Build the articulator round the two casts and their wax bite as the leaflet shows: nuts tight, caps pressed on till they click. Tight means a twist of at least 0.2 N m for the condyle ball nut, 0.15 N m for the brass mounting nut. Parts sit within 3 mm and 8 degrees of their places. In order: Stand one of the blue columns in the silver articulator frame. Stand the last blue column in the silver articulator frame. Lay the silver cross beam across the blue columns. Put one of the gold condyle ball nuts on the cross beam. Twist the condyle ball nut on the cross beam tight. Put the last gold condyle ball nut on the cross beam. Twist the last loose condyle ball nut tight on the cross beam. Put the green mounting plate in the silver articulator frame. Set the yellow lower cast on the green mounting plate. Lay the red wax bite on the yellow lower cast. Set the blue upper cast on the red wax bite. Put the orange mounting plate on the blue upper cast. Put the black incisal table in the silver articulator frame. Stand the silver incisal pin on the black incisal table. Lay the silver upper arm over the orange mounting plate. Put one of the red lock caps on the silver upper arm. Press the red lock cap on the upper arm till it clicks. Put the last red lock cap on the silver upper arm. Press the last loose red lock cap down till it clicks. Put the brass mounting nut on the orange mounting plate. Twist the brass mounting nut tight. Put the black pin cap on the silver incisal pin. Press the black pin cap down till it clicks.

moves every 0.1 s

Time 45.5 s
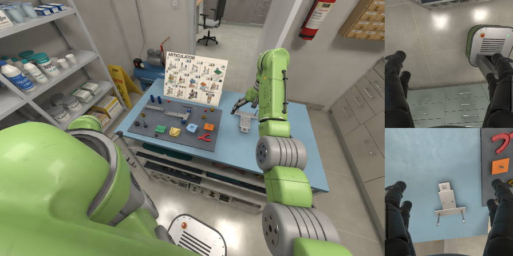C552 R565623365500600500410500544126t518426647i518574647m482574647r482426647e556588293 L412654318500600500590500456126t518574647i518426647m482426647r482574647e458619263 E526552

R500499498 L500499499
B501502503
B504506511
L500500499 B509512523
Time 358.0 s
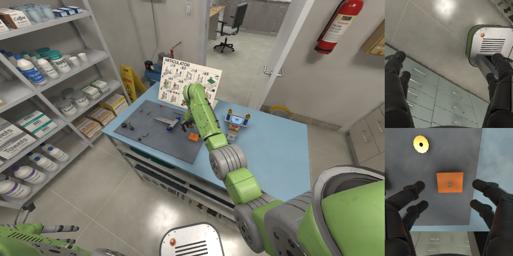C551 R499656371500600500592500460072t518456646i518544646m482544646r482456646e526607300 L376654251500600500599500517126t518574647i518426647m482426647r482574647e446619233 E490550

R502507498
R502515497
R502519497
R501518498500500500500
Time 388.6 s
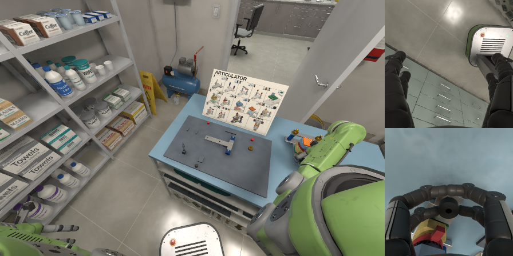C551 R638667326500600496401500487000t518494629i518503629m482520630r482478629e580618280 L376654252500600500599500517126t518574647i518426647m482426647r482574647e445619233 E490550

R499499500
R499501502499500500500
R499503503
R499503502
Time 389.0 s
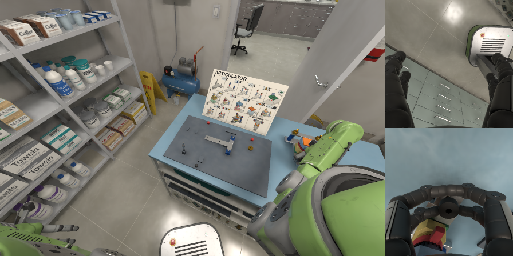C551 R638668327500600495401499487000t518494629i518503629m482520630r482478629e580618281 L376654252500600500599500517126t518574647i518426647m482426647r482574647e445619233 E490550

hold
R500498499500500499500
hold
R499499499
hold
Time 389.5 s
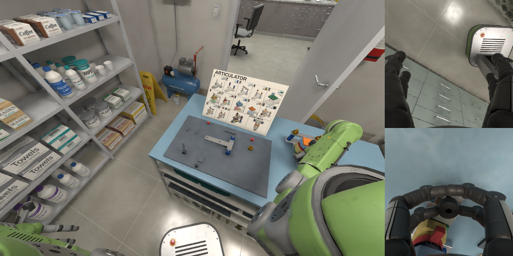C551 R638668327501600495401500487000t518494629i518503629m482520630r482478629e580618281 L376654252500600500599500517126t518574647i518426647m482426647r482574647e445619233 E490550

R499500499
R499502499500500501500
R500504498
R500504498
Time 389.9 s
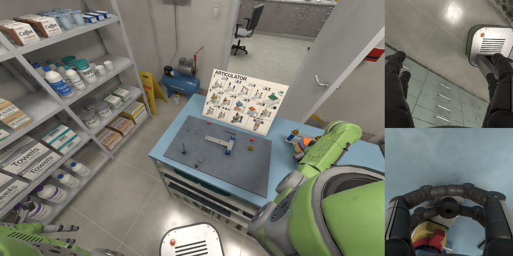C551 R638670327500600495401499487000t518494629i518503629m482520630r482478629e580618281 L376654252500600500599500517126t518574647i518426647m482426647r482574647e445619233 E490550

R499504499
R499505499
R499504499
hold
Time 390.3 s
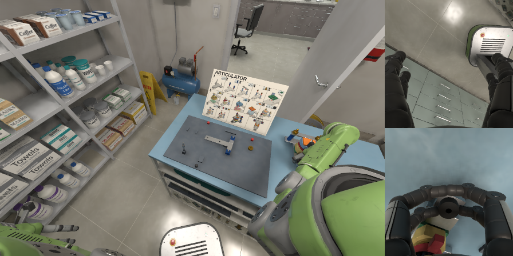C551 R638671327500600495401499487000t518494629i518503629m482520630r482478629e580619281 L376654252500600500599500517126t518574647i518426647m482426647r482574647e445619233 E490550

hold
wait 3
Rt501513490i500479483m500476486r500524487
Rt501499498i500496494m500488494r500513494
Rt500484501i500518501m500503500r500498500
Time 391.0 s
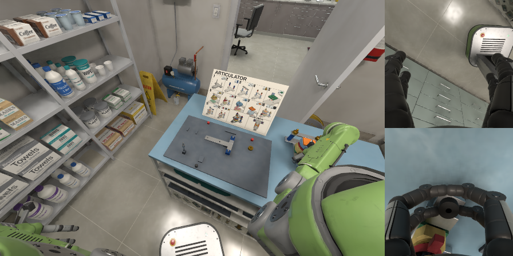C551 R638671327500600495401499487000t519492629i518503628m482520630r482478629e580620281 L376654252500600500599500517126t518574647i518426647m482426647r482574647e445619233 E490550

Rt500478503i500526501m500509501r500493501
Rm500510501r500491501
Rr500492502
hold
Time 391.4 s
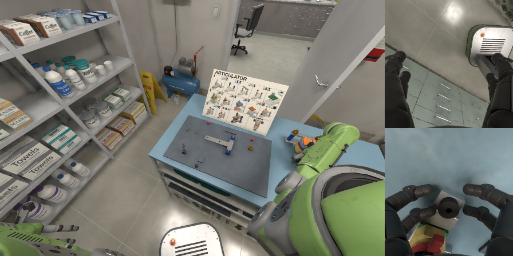C551 R638671327500600495401499487040t518471632i518528630m482529630r482472630e580620281 L376654252500600500599500517126t518574647i518426647m482426647r482574647e445619233 E490550

R500500499t500499500m500501500
Rt500500499m500499500r500497501
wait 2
R500500499499500500500t500500499
R500497499r500497502
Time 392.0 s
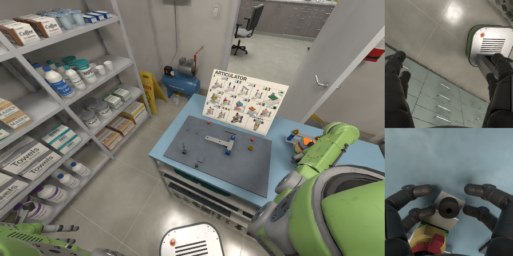C551 R638671327500600494401499487042t518471631i518529630m482529630r482470630e580619281 L376654252500600500599500517126t518574647i518426647m482426647r482574647e445619233 E490550

R499490499
R499485499r500500501
R500484499r500502499
R500488499
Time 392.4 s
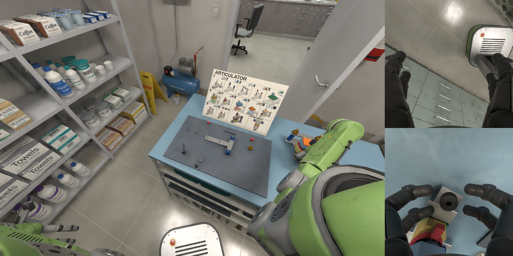C551 R638666327500600494401499487042t518471630i518529630m482529630r482469631e580617281 L376654252500600500599500517126t518574647i518426647m482426647r482574647e445619233 E490550

Rr500502499
hold
hold
R499489499
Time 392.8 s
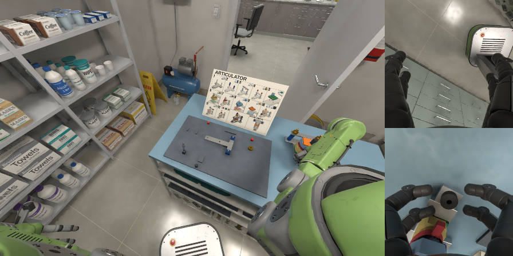C551 R638665326500600494401499487042t518471630i518529630m482529630r482471631e581616281 L376654252500600500599500517126t518574647i518426647m482426647r482574647e445619233 E490550

R498477500
R493465501501500500500
R486459503t500503500i500498500m500497500r500503500
R473464507502501500500t500505500i500495500m500495500r500505500
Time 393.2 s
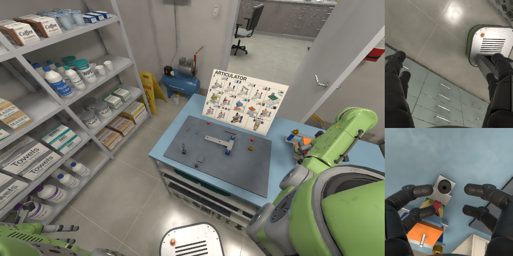C551 R634650328501600496401500488040t518472630i518528630m482528630r482472631e579610281 L376654252500600500599500517126t518574647i518426647m482426647r482574647e445619233 E490550

R460475511502502501500r500505500
R452486513502502501500t500501499i500497499m500497499r500503499e474493494
R449493514503502501500t500506498i500490496m500490496r500510496e472498492
R448496514503502501500t500499500i500500501m500499500r500501500
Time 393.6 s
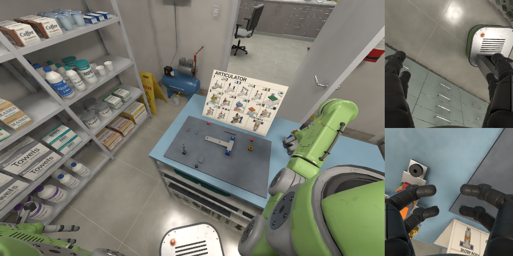C551 R614646334500600500400500491028t518477629i518521628m482521629r482479629e569608279 L376655252500600500598500517126t518574647i518426647m482426647r482574647e446620233 E490550

R448497514503502502500t500503499i500493498m500493498r500507498
R448497514503502502500t500498501i500504502m500504502r500496502
R448498514503502501500t500499501i500503501
R448497513503502501500
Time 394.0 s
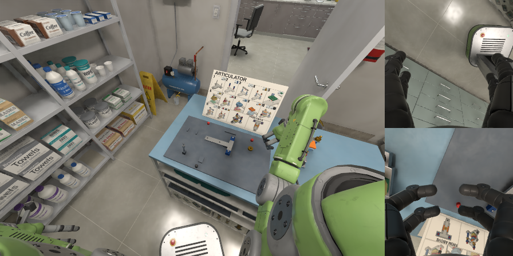C551 R592644341500600505400501494030t518476630i518523630m482522630r482477630e559611276 L376655252500600500599500517126t518574647i518426647m482426647r482574647e446620233 E490550

R447497512503502501500
R447497511503502501500
R447497509503502501500
R447497508504501502500
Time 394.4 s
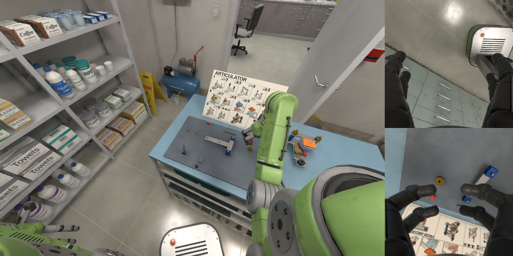C551 R569643346500600509400501497032t518476630i518524630m482523630r482476630e551614274 L376655252500600500599500517126t518574647i518426647m482426647r482574647e446620233 E490550

R447497507504501502500
R447497506503502501500
R447497504503502501500
R447497503503502501500
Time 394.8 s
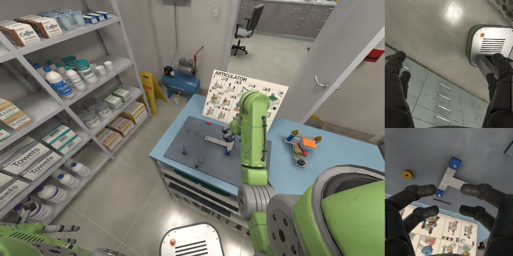C551 R546642349500599514400500499032t518476630i518524630m482523630r482476630e545617273 L376655252500600500599500517126t518574647i518426647m482426647r482574647e446620233 E490550

R447497502503502501500e487503500
R447496501504502501500e487502501
R447497500503502501500e486501502
R448496500503502501500e485500504
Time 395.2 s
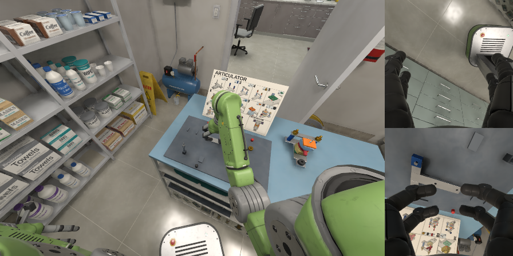C551 R523640350501598519400500503032t518476630i518524630m482523630r482476630e539618273 L376655252500600500599500517126t518574647i518426647m482426647r482574647e446619233 E490550

R448496499504501501500e485499504
R447497499504501501500e483498505
R447496499503502501500e481496507
R449497499503502501500e480497508
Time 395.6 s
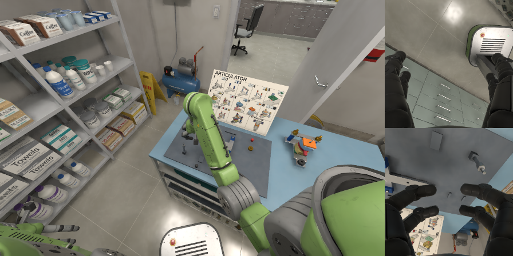C551 R500639350502597523400500505032t518476630i518524630m482523630r482476630e532616276 L376655252500600500599500517126t518574647i518426647m482426647r482574647e446619233 E490550

R453500499503501501500e480499507
R466506499503501501500e485503503
R481510499e492507500
R493507499e497506500
